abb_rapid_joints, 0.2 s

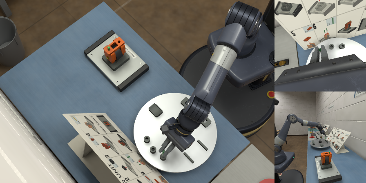R joints -36 39 59 -16 48 27, 626 348 90, 58 16 -80, 27 -96 0, 9. Torso joints 391. Base. Camera 842 655 1482, -15 -37 -92, -90 44 -2
MoveAbsJ [-35.5,39.3,58.9,-16.2,47.9,27.2], vmax, fine, tool0;
g_MoveTo 8.7;
Set_torso [391.1];
Set_base [0.0,0.0,0.0];

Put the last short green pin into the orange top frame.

MoveAbsJ [-34.9,37.9,59.5,-15.6,48.5,26.2], vmax, fine, tool0;
g_MoveTo 0.0;
Set_base [0.0,-0.1,0.0];
